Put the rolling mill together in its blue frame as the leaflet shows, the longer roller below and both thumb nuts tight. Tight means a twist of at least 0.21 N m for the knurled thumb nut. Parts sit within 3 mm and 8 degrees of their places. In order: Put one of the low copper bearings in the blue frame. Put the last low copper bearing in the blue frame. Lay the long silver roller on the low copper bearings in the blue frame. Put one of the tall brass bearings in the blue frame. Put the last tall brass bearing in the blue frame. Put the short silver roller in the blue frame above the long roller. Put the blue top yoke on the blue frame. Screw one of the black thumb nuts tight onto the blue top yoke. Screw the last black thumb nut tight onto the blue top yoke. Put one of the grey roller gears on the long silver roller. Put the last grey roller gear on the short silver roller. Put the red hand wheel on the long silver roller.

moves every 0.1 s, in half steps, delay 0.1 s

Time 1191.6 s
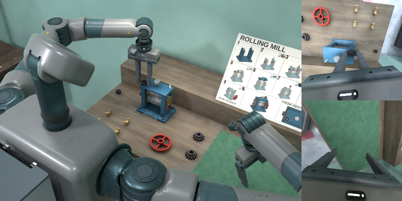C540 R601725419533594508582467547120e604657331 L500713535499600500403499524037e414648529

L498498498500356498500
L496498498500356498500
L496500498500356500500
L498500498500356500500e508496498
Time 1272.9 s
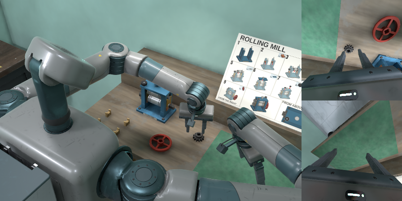C540 R596725423533594508477500597120e605656339 L556739485510595530402504521052e471661503

hold
hold
hold
hold
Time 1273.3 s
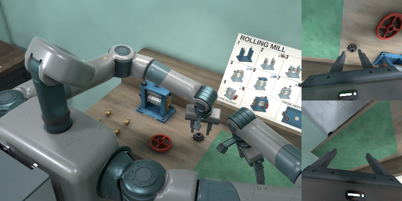C540 R595725424533594508477500597120e605656339 L559739485508594533403500524052e477660498

hold
hold
L496500500
L496500502
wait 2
L496500500
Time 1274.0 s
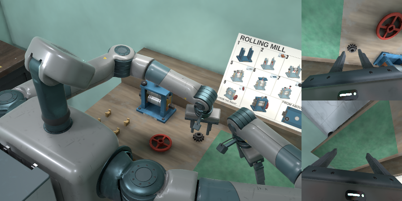C540 R595725423533594508477500597120e605656339 L559739485509594533403501524052e477660498

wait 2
L498520506502502500500
L497540512
L497550516
L497544514500500500500
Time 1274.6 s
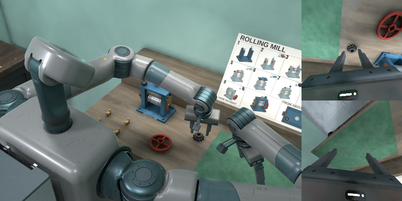C540 R595725423533594508477500597120e605656339 L559741486509594533403500524052e477662498

L498530510
hold
hold
hold
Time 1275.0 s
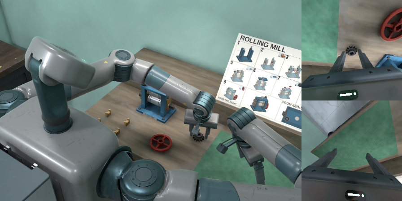C540 R595725424533594508477500597120e605656339 L559747488508594533403500524052e477665498

hold
L498498498500500500460
L498498498500500500460
L498498498500500500469
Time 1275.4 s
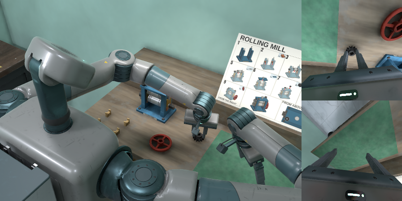C540 R595725423533594508477500597120e605656339 L559747488508594533403500524028e477665498

hold
L496484500
L496458500
L494434500
L494426500
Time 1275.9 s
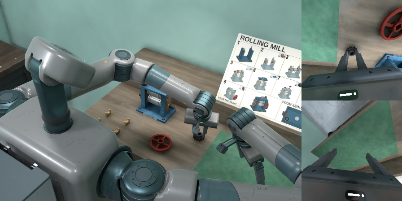C540 R595725424533594508477500597120e605656339 L559746488508594533403500524028e477664498

L494440500
L496462500
hold
hold
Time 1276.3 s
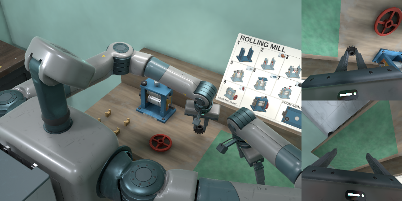C540 R595725423533594508477500597120e605656339 L559735488508594533403500524028e476658499

hold
hold
L478498501494496494500
L458496502488490489500
L432494507481482481500
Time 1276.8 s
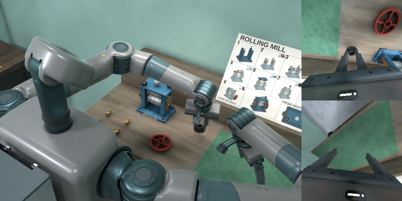C540 R595725423533594508477500597120e605656339 L558735488509594533403501524028e475657499

L414490508473478477500
L403490510469476475500
L399492510467476475500
L401492514467474477500
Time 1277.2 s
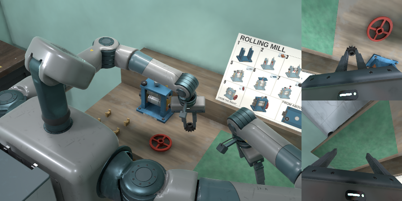C540 R595725424533594508476500597120e605656339 L546734490517596522402515512028e459659513

L401492518465474476500
L403492526465474478500
L405492532463476480500
L408490538461476482500
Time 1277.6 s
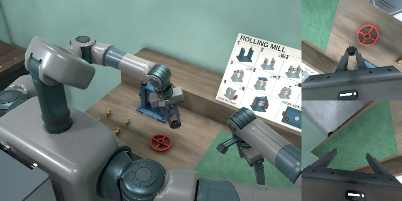C540 R595725423533594508477500597120e605656338 L531732492529595507405529494028e434665524

L410488542461476484500
L414488544461476484500
L414488546461478484500
L416488550461478484500
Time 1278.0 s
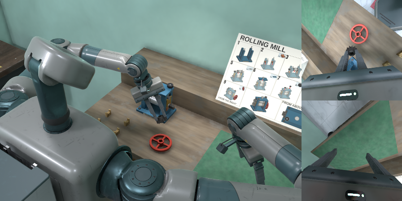C540 R595725424533594508477500597120e605656338 L516731499538592491410535474028e408671529

L414488552459478486500
L414488554459478486500
L414486554459478486500
L414484554461478484500
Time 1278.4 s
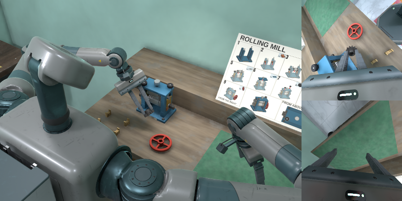C540 R595725424533594508477500597120e605656338 L504729507547586478417534457028e384676528

L416484554461478484500
L421486557461478486500e411514470
L431486559459478486500
L445484564458480488500
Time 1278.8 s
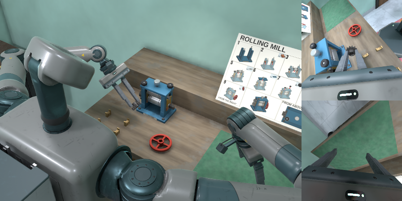C540 R595725424533594508477500597120e605656338 L490727516557575466426529439028e365679522

L459480570456482488500
L479480579456484490500
L496480584456484490500
L512482589454486492500
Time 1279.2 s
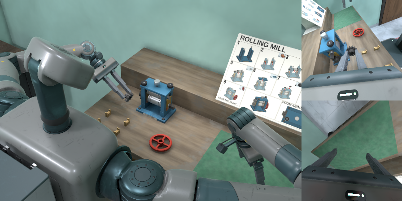C540 R595725424533594508477500597120e605656338 L480724529567559455436515425028e358682519

L520482591454488494500
L530488585456488494500
L535496574462490494500
L538512542474492497500
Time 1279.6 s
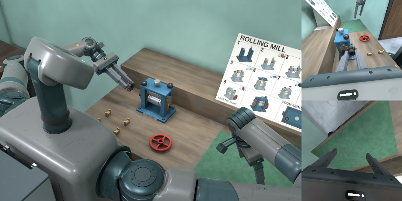C540 R595725424533594508477500597120e605656339 L483721544573542446442496419028e370687522

L536522512486496497500
L524522495
hold
hold
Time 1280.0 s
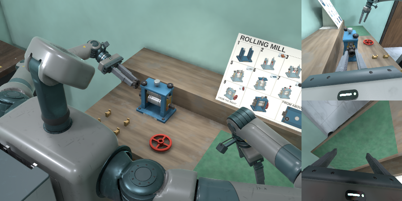C540 R595725424533594508477500597120e605656339 L489724549575535444444488418028e380691523

hold
hold
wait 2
L500498494
hold
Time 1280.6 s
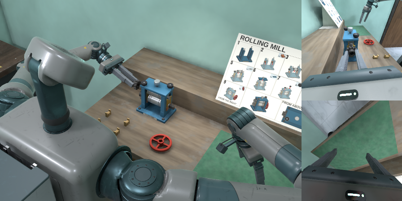C540 R595725424533594508477500597120e605656338 L489724549575535444444488418028e380691523

hold
hold
L504498494
L510498490
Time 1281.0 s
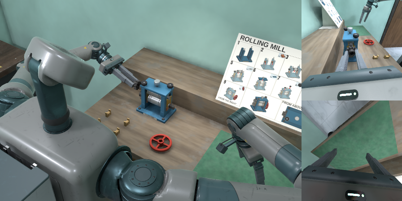C540 R595725424533594508477500597120e605656338 L490724549575535444444488418028e380691523

L515498487
L515498487
L511500488504500496500
L508500490506500494500
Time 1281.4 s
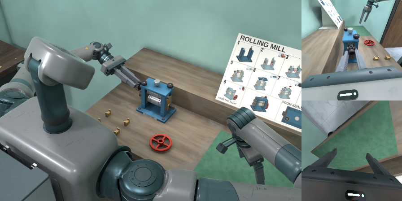C540 R595725424533594508477500597120e605656338 L492724547575535444445488418028e381692523

L509498488508500492500
L509498488510500492500e510500502
L513498485
L517498483
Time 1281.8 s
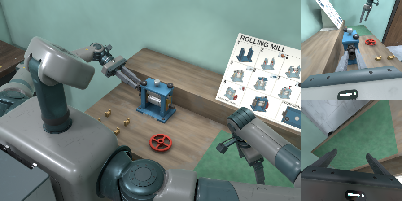C540 R595725424533594508477500597120e605656338 L494725546577535446445494417028e379692523

L519498481
L519498481
L511498486
L502498494
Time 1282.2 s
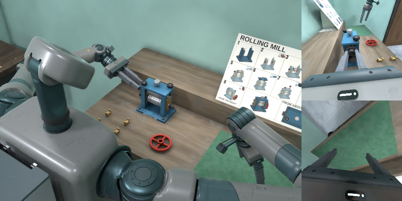C540 R595725424533594508477500597120e605656338 L497725544577535447445495417028e380692523

L500498496
hold
hold
R479504511 L500498496500500500516
R457508526 L498498498
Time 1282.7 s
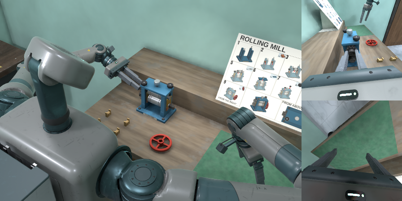C540 R595725424533594508477500597120e605656338 L497725544577535447444495417028e380692523

R430512547 L484492507
R409514562 L465484521
R397516570e502508648 L444464536
R389518573e495508656 L432446543
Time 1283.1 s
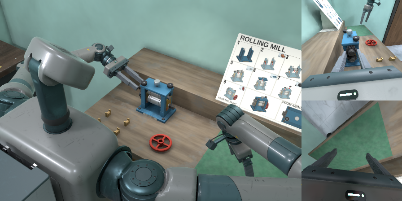C540 R586727430533594508477500597120e606657350 L495724545577535447444495417044e379691523

R387520571e485508662 L430430545
R385520571 L436422541
R387520571 L453430532
R389522569 L465448523
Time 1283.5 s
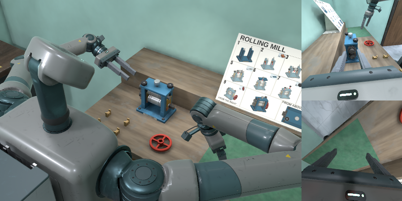C540 R568730442533594508477500597120e605658376 L484714553577535447445495417044e375686524

R389520569 L481470511
R391518569
R389518571e436502635
R391520571e426490633 L498498498e522500505
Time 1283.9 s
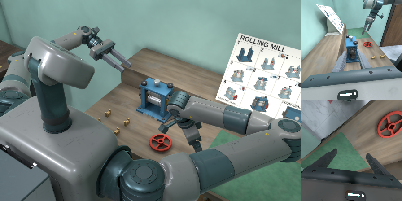C540 R550733454533594508477500597120e597662401 L480707556577535447444495417044e374682524

R389520571e418492627
R389518571e415504616
R389520569
R395518566
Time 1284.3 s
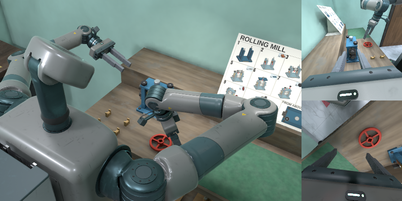C540 R531736466533594507477501597120e583660423 L480707556577535446444495417044e374682524

R413516556
R434512541
R461508524
R482504509
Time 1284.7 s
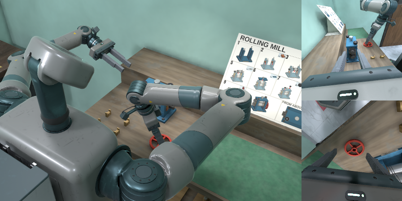C540 R516739477533594507477501597120e570663437 L479707557577535446444495417044e374682524

hold
hold
hold
hold
hold
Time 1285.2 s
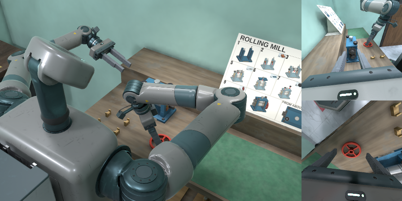C540 R514740478533594508477500597120e568664438 L480707556577535447444495417044e374682524

R502500496
hold
hold
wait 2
R506514496
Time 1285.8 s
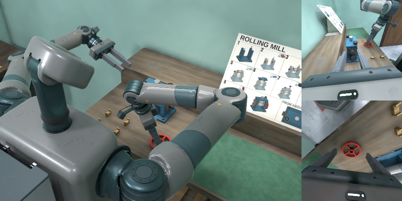C540 R514740478533594508477500597120e568664438 L480707556577535446444495417044e374682524

R514530497
R518546499
R518550499
R516542499
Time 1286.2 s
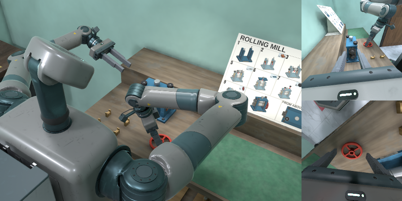C540 R516745478533594508477500597120e569666437 L480707556577535447444495417044e374682524

R512532499
R508518498
hold
hold
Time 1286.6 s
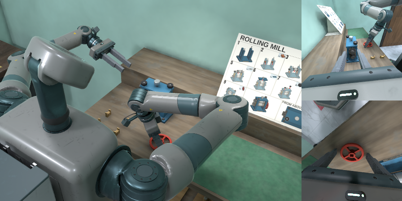C540 R518750478533594508477500597120e570670436 L480707556577535446444495417044e374682524

R500500498
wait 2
R500500498500500500460
R500500496500500500460
R500500496500500500460
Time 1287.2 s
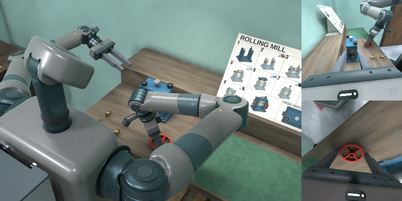C540 R518750478533594508477500597108e570670436 L480707556577535446444495417044e374682524

R500500496500500500490
R498484498500500500490
R498458496500500500490
R496436498
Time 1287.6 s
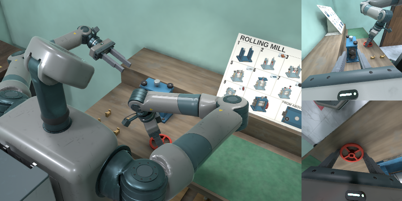C540 R518749478533594508477500597095e570670436 L480707556577535446444495417044e374682524

R498430496
R498444494
R500466496
hold
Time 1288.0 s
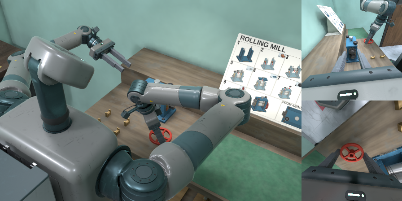C540 R518739478533594508476500597095e571664436 L480707556577535446444495417044e374682524

hold
hold
R504498504504504508500
R508498510507508516500
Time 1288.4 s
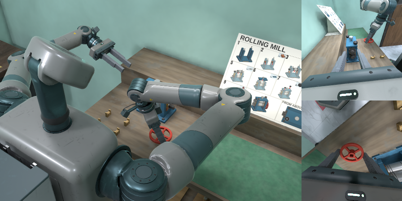C540 R518738478533594508477500597095e571662436 L480707556577535446444495417044e374682524

R513498521511512528500
R517498525515516535500
R521496531516518539500
R521496533518518541500
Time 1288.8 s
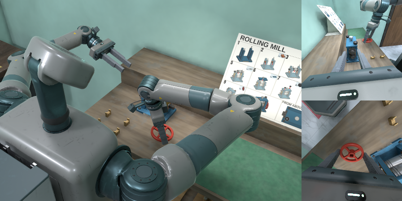C540 R520738482519598511484491598095e577664430 L480707556577535446444495417044e374682524

R521498533518518543500
R523498533518518543500
R523498533518518541500
R525496533518518541500
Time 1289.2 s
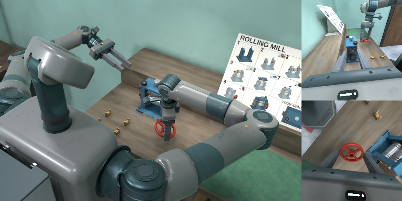C540 R523738488497598520498480598095e586670417 L480707556577535447444495417044e374682524

R523494533518518541500
R523494533518518543500
R523492535516518543500
R523492535514518545500
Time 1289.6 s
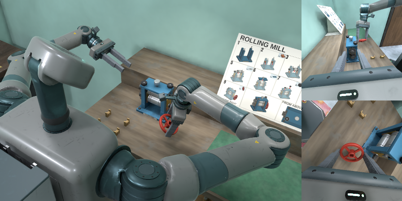C540 R526737493479593529512473596095e592677406 L480707556577535447444495417044e374682524

R523490535512516545500
R523490533510514546500
R525490531508514546500
R523490531506512546500
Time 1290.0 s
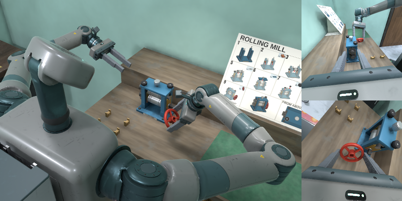C540 R531736500457581538530473592095e595685397 L480707556577535447444495417044e374682524

R523490531506512546500
R521488531506512546500
R523488531506512548500
R523486531504512548500
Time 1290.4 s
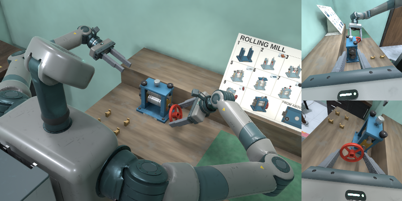C540 R534734505439566544542480588095e594693392 L480707556577535447444495417044e374682524

R525486531504512548500
R523486533504512546500
R519492535506512544500
R511502534504510538500
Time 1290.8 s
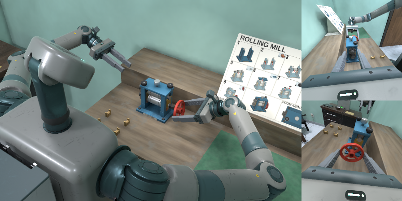C540 R539732511427547549552491585095e591701391 L480707556577535447444495417044e374682524

R497516530503508528500
R481526525
R481524515
hold
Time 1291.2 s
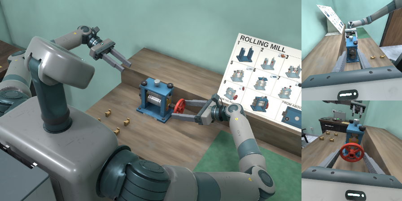C540 R539734516422535552556499583095e586709394 L480707556577535447444495417044e374682524

R496504500
hold
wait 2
R498498498502500500500
R496498500504500500500
